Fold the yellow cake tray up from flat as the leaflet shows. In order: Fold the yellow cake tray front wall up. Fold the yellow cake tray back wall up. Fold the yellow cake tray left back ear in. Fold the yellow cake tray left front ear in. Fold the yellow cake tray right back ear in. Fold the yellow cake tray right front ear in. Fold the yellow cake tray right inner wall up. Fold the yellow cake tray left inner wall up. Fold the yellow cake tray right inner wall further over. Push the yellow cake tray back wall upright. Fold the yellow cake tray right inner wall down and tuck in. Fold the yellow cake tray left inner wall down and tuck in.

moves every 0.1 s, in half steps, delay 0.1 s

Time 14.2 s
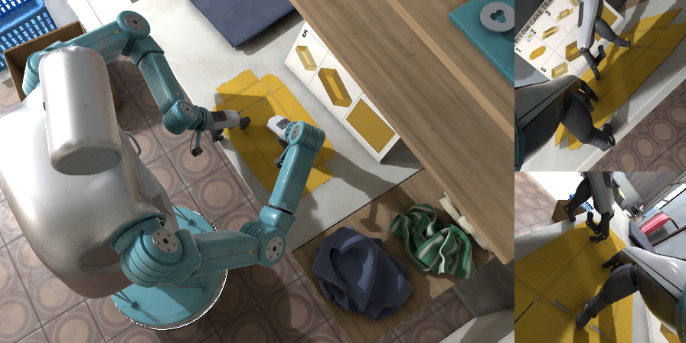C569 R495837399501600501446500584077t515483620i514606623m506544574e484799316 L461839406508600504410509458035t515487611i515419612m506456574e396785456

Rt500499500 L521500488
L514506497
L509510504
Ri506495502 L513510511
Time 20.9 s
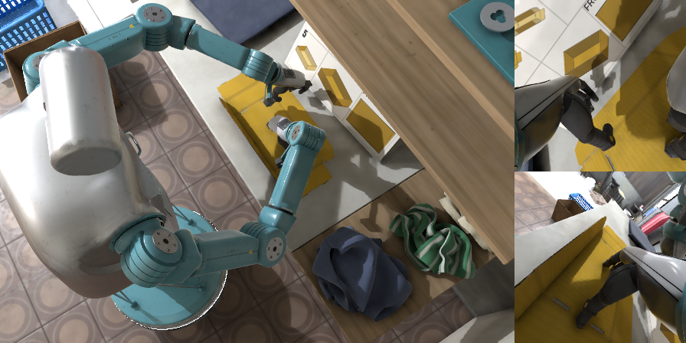C569 R496838399501600501446500584077t515484620i515608623m506544574e484799316 L503836433492600497408491461035t515488611i515419612m506456574e417771450

Ri505500500 L496522500
Ri505500500 L497522499
Ri505500500 L494514497
Ri505500500 L487508494
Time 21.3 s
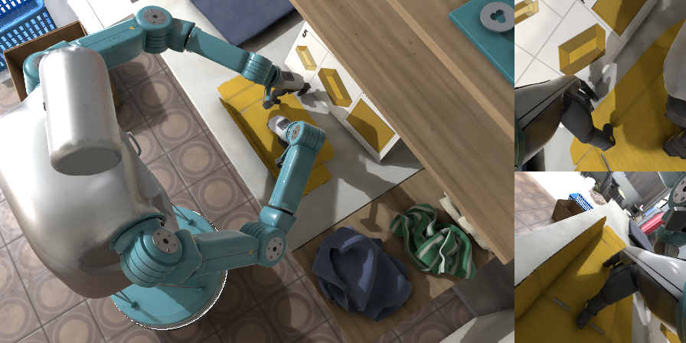C569 R496838399501600500446500584077t515484620i515608623m506544574e484799316 L502839433492600497408492461035t515488611i515419612m506456574e416773449

Ri505500500 L481508490
Ri505500500 L477508488
Rt500499500i505500500 L480506489
Ri505500500 L486506492
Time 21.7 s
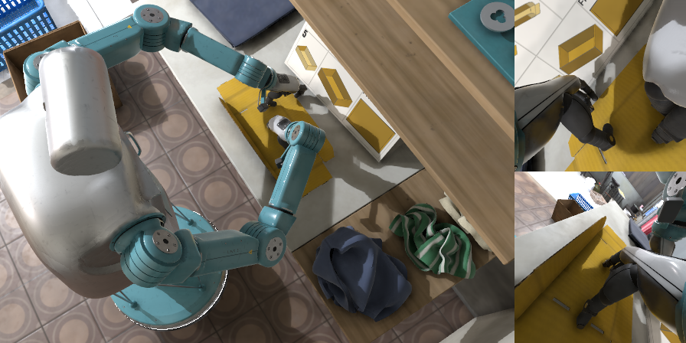C569 R496838399501600500446500584077t515484620i516608623m506544574e484799316 L499839431493600497408493461037t515488611i514415612m506456574e414774451

Ri504500500 L490500494500500500500i501505501
L492492493502500492500i501507500e489496513
L492486493506502483500i502508500e480496518
L489484493509502479500i502510499
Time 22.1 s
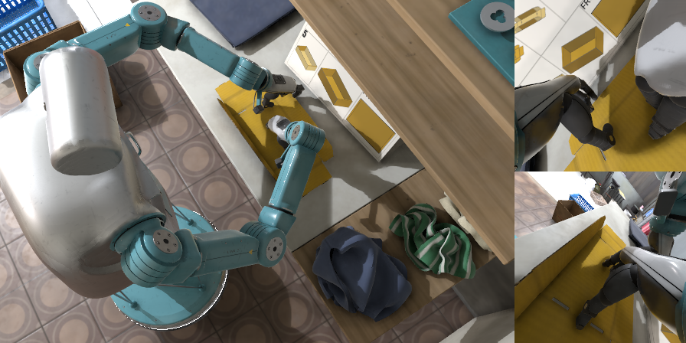C569 R495838399501600500446500584078t515483620i517608623m506544574e484799316 L498838431496600499408496460038t515488612i514413613m506456574e412774453

Ri502500500 L485482490509502476500i502510499
L487480494510500473500i500501500
Ri501499500 L502486508505500488500i500497500
Ri501499500 L528496533495500512500i499496500
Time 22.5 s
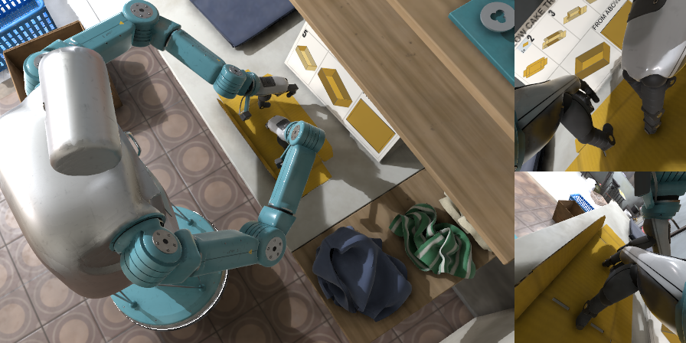C569 R495838399501600500446500584078t515483620i517608623m506544574e484799316 L495833429515599506409516462034t515488612i516422613m506456574e406775456

Ri501499500 L537512545489500529500
Ri501499500 L522532536485500534500
Ri501499500 L507534521487500526500
Ri501499500 L500518509494500513500
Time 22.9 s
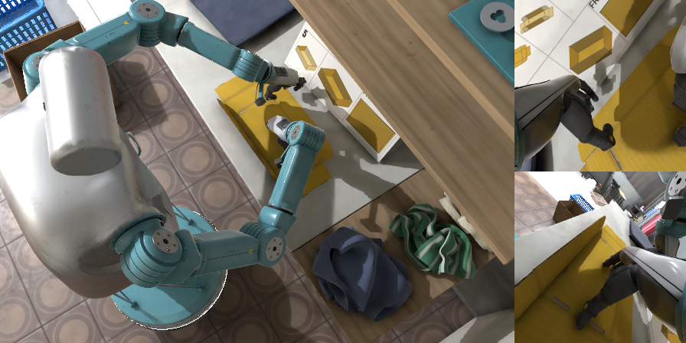C569 R495838399501600500446500584078t515483620i516608623m506544574e484799316 L500837437495600498408495461035t515488612i515418612m506456574e412772454

Ri501499500
Ri501499500
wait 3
Rt501501500 L502504503
hold
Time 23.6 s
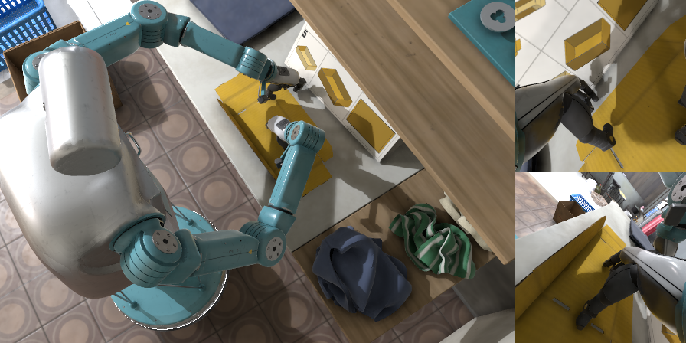C569 R495838399501600500445500584078t515483620i515608623m506544574e484799316 L499838437492600497408491461035t515488612i515418612m506456574e413772453

hold
hold
L506498487500498500500
L511496475500496500500e516494488
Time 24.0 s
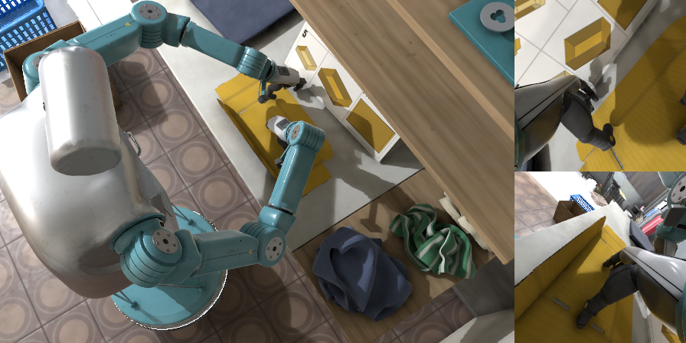C569 R495838399501600500445500584077t515484620i515608623m506544574e484799316 L500839437492600497408491461035t515488612i515418612m506456574e413772453

L509504479
L501514493
Ri501498500 L493514495
L485510490
